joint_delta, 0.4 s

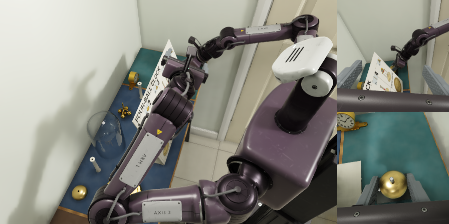R joints 90 75 -106 107 -34 -14 -81, 586 -313 67, 64 18 -74, 27 -96 0, 50. L joints 86 43 -41 132 -64 -3 -77, 402 -46 423, 42 -83 -36, -90 -34 -27, 110. Torso joints 680. Base. Camera 84 476 1017, 34 -45 -82, -80 -60 0

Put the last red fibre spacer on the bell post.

R535539533545433506520518 L500500500501500500501500 B500500500
